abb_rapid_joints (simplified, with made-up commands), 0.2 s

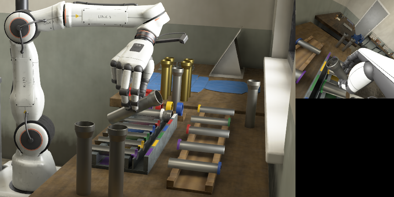R joints -14 -12 101 -90 137 54, 412 -59 143, -5 -6 -100, -16 -99 7, 28, tips 21 40 176, 33 90 178, 9 88 178, -14 60 79, -31 60 72. Torso joints 262. Camera 750 -1450 495, -20 95 -23, 97 22 5
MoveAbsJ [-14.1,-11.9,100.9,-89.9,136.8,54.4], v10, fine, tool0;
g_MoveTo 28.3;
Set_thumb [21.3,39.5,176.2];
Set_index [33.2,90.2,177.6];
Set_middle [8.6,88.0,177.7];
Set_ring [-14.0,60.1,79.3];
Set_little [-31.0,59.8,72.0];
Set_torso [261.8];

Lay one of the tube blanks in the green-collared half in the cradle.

MoveAbsJ [-15.9,-9.5,100.4,-92.4,141.4,47.0], v150, fine, tool0;
g_MoveTo 13.3;
Set_thumb [23.4,63.2,169.4];
Set_index [31.6,78.4,174.0];
Set_middle [8.2,76.7,173.0];
Set_ring [-14.4,59.8,79.4];
Set_little [-30.3,59.5,71.9];
